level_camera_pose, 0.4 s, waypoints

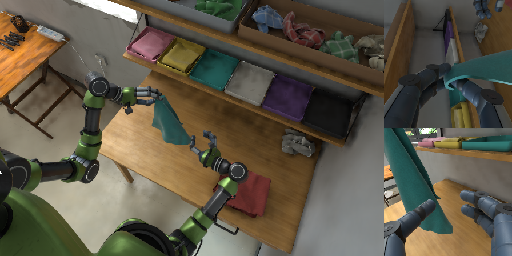R 45 935 501, -33 21 92, 94 0 34, 34, tips 0 -26 145, 12 25 146, -12 26 146. L -127 795 604, 98 17 11, -17 98 -2, 0, tips 0 7 146, 12 -4 148, -12 -5 147. Base. Camera 2017, 1 86 50, 100 -1 0
R511734375467521592594500534034t500500500i500500500m500500500 L468699401598517511483598498000t500500500i500500500m500500500 B500500500

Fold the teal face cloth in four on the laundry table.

R508743369463516592593500538034i500501500 L468699401598517511483599498000t500482491i500515493m500512494
